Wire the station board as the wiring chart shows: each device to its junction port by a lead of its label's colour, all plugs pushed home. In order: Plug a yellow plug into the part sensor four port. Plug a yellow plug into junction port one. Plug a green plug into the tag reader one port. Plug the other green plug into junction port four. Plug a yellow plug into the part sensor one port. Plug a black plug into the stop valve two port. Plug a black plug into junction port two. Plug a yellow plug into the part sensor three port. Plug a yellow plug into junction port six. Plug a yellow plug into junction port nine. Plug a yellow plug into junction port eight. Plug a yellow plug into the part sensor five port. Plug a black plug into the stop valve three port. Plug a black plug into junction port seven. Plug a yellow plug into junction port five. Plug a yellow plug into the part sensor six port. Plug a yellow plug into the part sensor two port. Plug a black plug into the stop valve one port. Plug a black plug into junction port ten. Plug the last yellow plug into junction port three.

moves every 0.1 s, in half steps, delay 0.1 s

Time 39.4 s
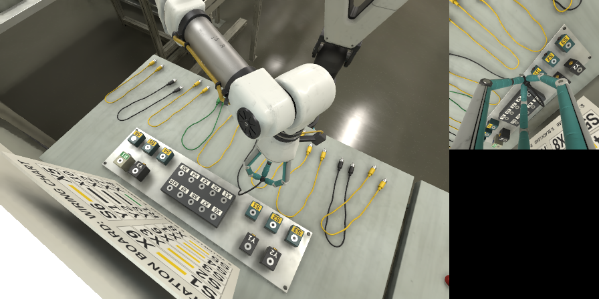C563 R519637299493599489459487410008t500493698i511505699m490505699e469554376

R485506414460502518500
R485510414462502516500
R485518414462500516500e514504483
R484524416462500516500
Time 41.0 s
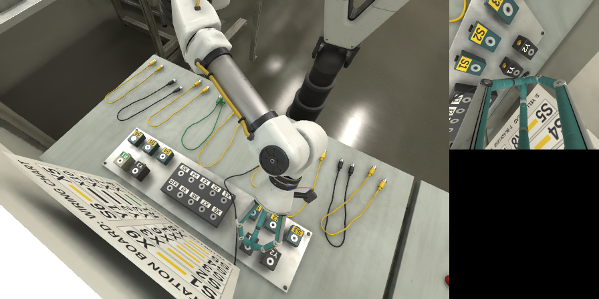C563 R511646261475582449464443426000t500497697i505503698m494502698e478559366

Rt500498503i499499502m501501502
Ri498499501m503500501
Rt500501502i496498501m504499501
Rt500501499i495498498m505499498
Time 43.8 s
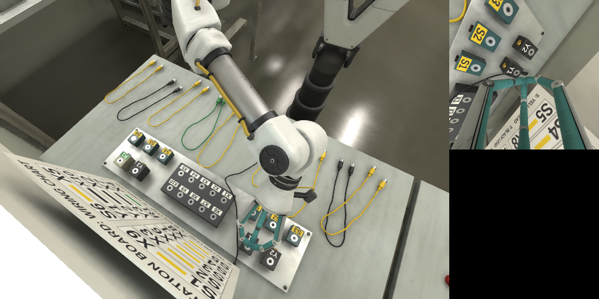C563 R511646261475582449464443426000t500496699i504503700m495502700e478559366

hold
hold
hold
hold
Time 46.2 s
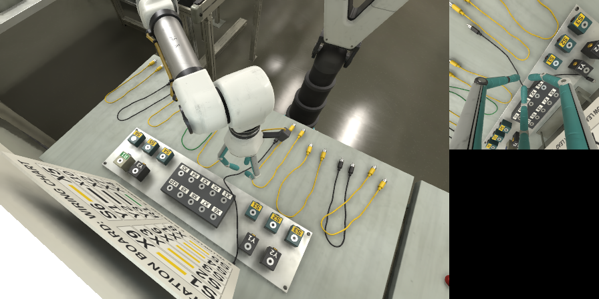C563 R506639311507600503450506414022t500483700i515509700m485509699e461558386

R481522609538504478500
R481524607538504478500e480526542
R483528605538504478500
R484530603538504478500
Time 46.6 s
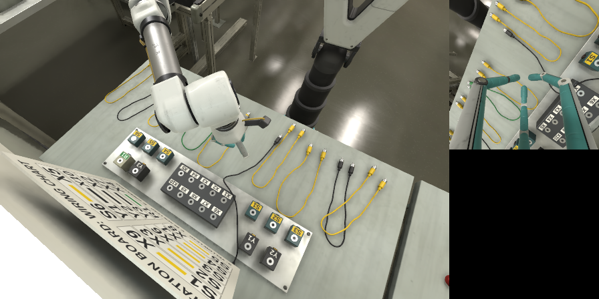C563 R504643330520595524450531419022t500483700i515509700m485509699e457563394

R488536603538506478500
R490540601536506478500
R492544602536504478500
R494550602536504478500
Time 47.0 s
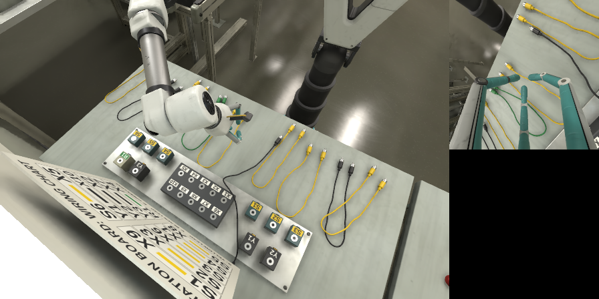C563 R502649349533584543453554430022t500483700i515509700m485509699e455569401

R496556600538504478500
R498562596536504478500e500548522
R500558578532504481500
R502548559524502486500
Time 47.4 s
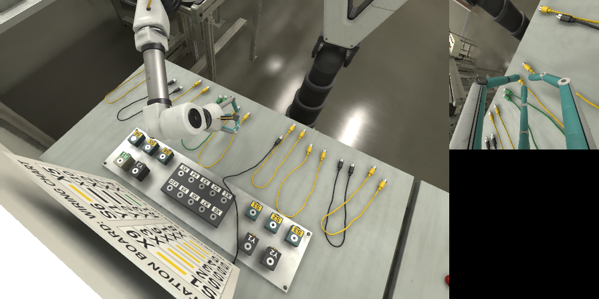C563 R501658366544568558461573445022t500483700i515509700m485509699e454577406

R505528533515502491500
hold
hold
hold
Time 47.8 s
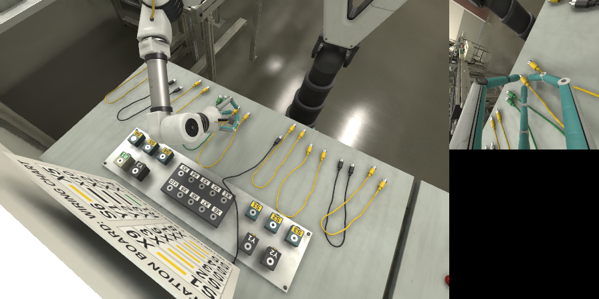C563 R502662372549560563464580452022t500483700i515509700m485509699e454581407

hold
hold
hold
hold
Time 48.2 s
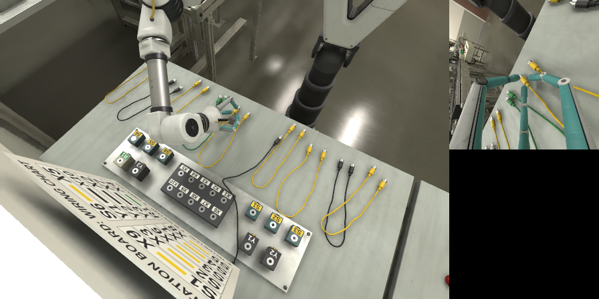C563 R502662372548560564464580452022t500483700i515509700m485509699e454582407

hold
hold
hold
hold
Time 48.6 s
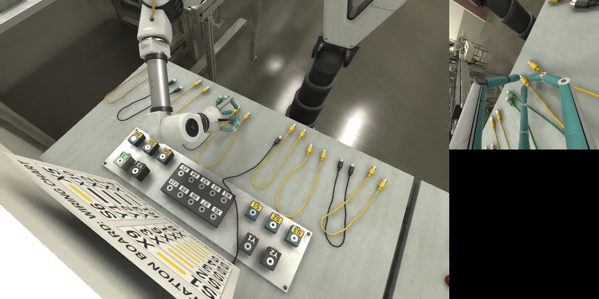C563 R502662372548560564464580452022t500483700i515509700m485509699e454582407

hold
hold
hold
hold
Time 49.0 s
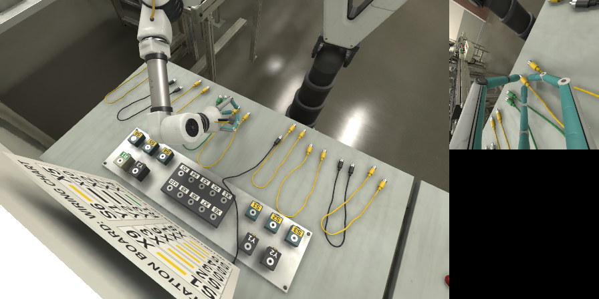C563 R502662372548560564464580452022t500483700i515509700m485509699e454581407

hold
hold
hold
hold
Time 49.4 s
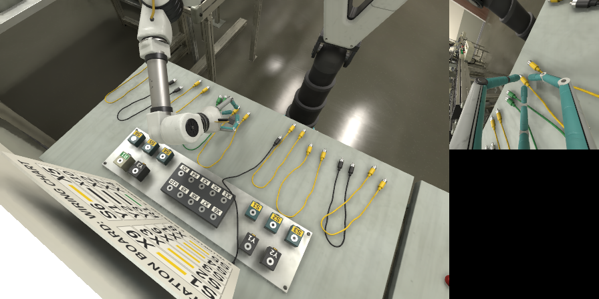C563 R502662372548560564464580452022t500483700i515509700m485509699e454581407

hold
hold
hold
hold
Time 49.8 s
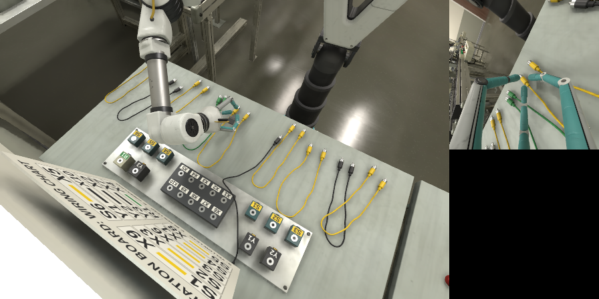C563 R502662372548560564464580452022t500483700i515509700m485509699e454582407

hold
hold
hold
hold
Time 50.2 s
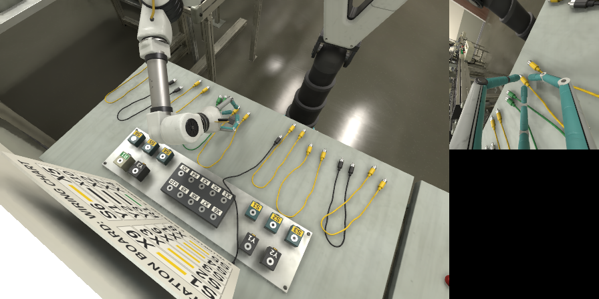C563 R502662372548560564464580452022t500483700i515509700m485509699e454582407

hold
hold
hold
hold
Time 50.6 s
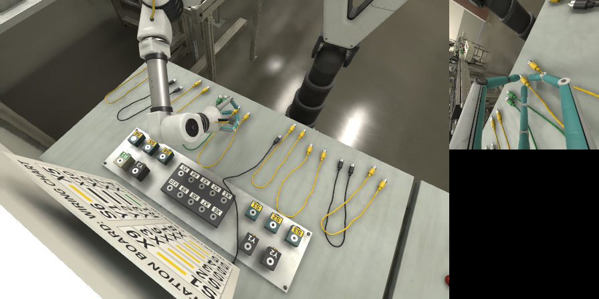C563 R502662372548560564464580452022t500483700i515509700m485509699e454582407

hold
hold
hold
hold
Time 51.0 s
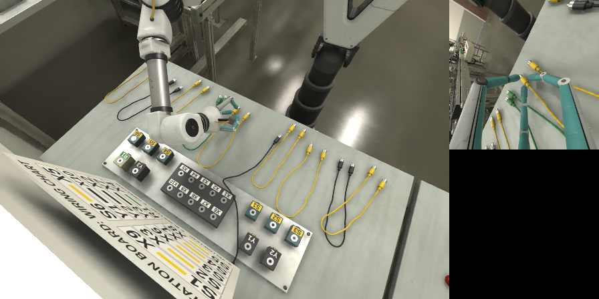C563 R502662372548560564464580452022t500483700i515509700m485509699e454581407

hold
hold
R506502519500502502500
R511508533500504502500
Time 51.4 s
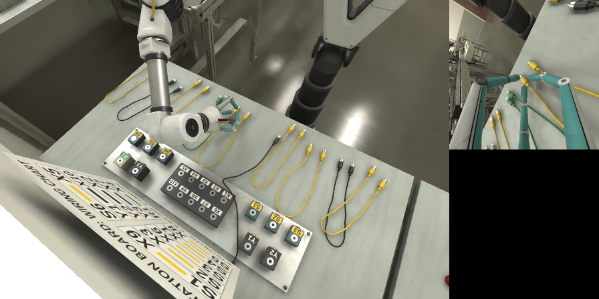C563 R502662372548560563464580452022t500483700i515509700m485509699e454582407

R510514541
R507518533500504502500
R502518518
R501516508
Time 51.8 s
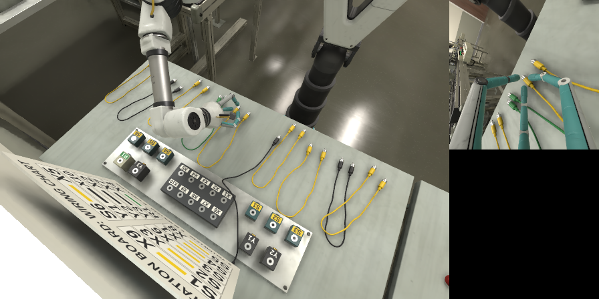C563 R503665378549561562462579453022t500483700i515509700m485509699e453582412

R502512504500500500500
R504508502
hold
hold
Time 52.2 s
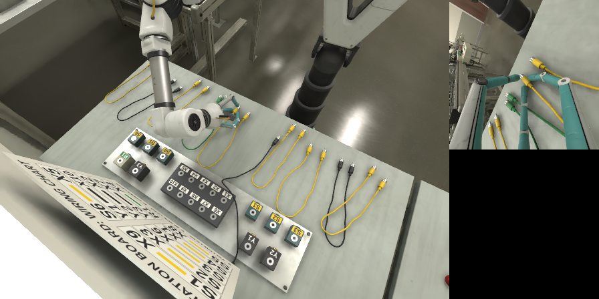C563 R503667379549561562462580453021t500483700i515508699m485508699e453583413

Ri500501500
hold
hold
hold
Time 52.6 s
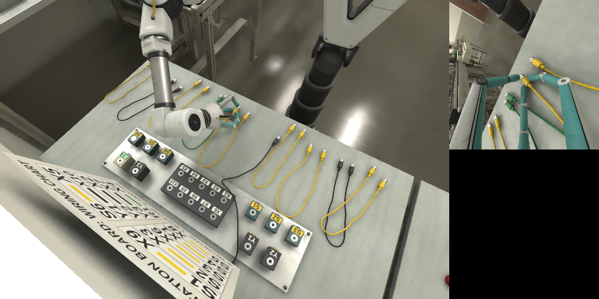C563 R503667379549561562462580453021t500483700i515508699m485508699e453583412

Ri497499501m503499501
hold
hold
R502498500i498500500m502500500
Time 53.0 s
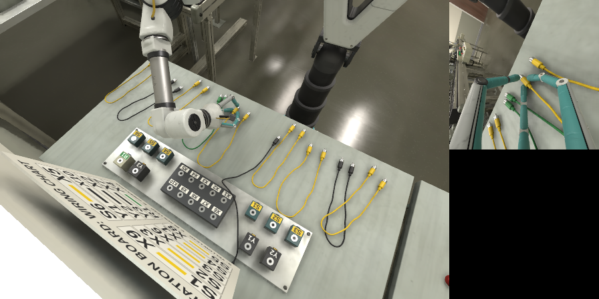C563 R503667379549561562462579453018t500483700i513506700m487507700e453583412

hold
hold
hold
hold
